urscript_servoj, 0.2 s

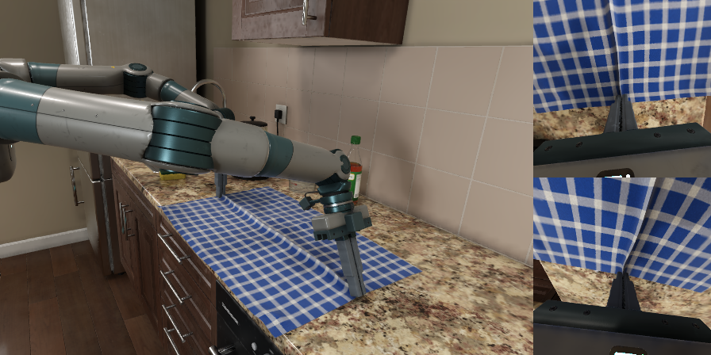R joints 87 52 -105 61 -110 78 -78, 689 -658 932, 0 -44 -90, 100 5 -2, 2. L joints 92 3 -112 65 -78 71 -28, 692 -30 928, 0 0 -100, -100 -4 0, 2. Torso joints 770. Camera 174 -1052 1373, 54 78 -32, 83 -56 4
servoj([1.5124, 0.9029, -1.8372, 1.0613, -1.9135, 1.3691, -1.3614]) # right
rq_move(251) # right
servoj([1.6123, 0.0566, -1.9528, 1.1412, -1.3649, 1.2441, -0.4928]) # left
rq_move(250) # left
set_torso([0.770])

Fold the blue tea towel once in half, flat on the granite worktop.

servoj([1.5270, 0.9100, -1.8347, 1.0715, -1.9094, 1.3847, -1.3739]) # right
rq_move(253) # right
servoj([1.6268, 0.0635, -1.9485, 1.1571, -1.3656, 1.2466, -0.4817]) # left
rq_move(255) # left
